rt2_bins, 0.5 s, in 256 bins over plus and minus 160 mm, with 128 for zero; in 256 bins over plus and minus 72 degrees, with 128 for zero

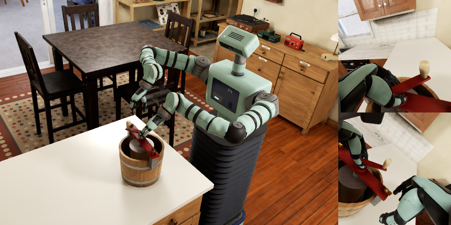R 529 -129 266, 1 14 -99, 100 -3 0, 33, tips 12 8 104, 12 71 106, 5 37 62. L 588 -1 246, 31 -46 -83, -83 -56 0, 22, tips 13 -21 105, 18 -55 106, 4 -56 105. Base. Camera 1201 908 1087, -53 -64 -55, -80 60 7

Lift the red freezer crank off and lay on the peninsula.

0 128 128 128 128 128 128 150 128 128 128 128 128 128 128 128 128 128 128 127 128 128 128 244 128 120 126 128 134 126 128 131 127 128 128 128
